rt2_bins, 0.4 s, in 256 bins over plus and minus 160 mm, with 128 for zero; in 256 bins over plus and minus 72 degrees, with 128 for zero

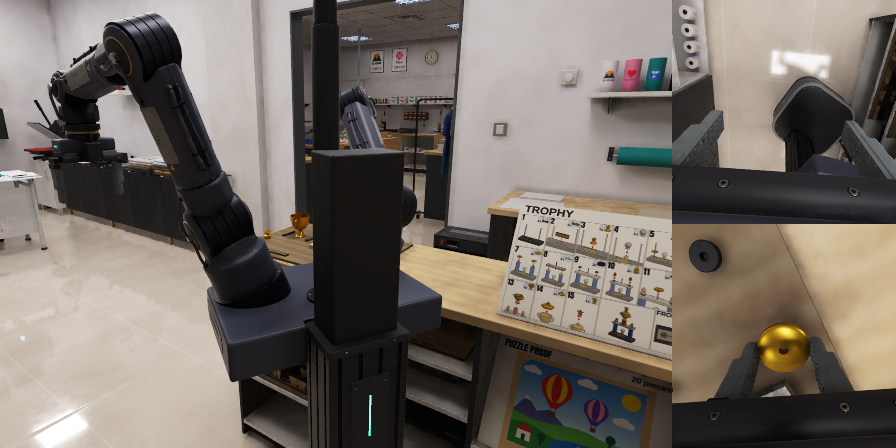R 414 -413 924, 0 0 -100, -99 -13 0, 47. L 278 440 1184, 0 0 -100, 50 -86 0, 110. Base. Camera -768 320 1361, 88 -40 -27, -42 -91 0

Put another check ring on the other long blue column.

0 125 125 133 128 128 128 169 128 128 128 128 128 128 0 128 128 128
